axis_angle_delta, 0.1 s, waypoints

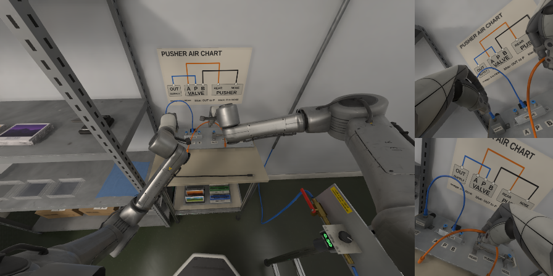R 708 19 219, 24 22 -94, 96 5 26, 0, tips 18 45 135, 19 56 136, 7 48 68, -11 47 60. L 668 190 229, 62 6 -78, -77 -16 -62, 0, tips 19 -45 122, 20 -57 124, 7 -48 70, -11 -45 63. Base. Head 3 44. Camera 138 4 669, 71 4 -70, 5 -100 0

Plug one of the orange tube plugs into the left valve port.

right position: 0.1 0.4 2.5; rotation: -0.99 -0.10 0.03 1.3; thumb: 0.2 1.5 -0.5; index: 0.1 -1.5 -0.6; middle: 0.0 0.0 0.1; ring: 0.0 0.0 0.0
left position: 0.0 -0.1 0.0; rotation: -0.05 -1.00 -0.03 0.9; thumb: 0.1 -0.5 -0.2; index: 0.1 0.4 -0.2; middle: 0.0 0.0 0.0; ring: 0.0 0.0 -0.1
base: 0.1 0.0 0.0
head: -0.7 -0.8
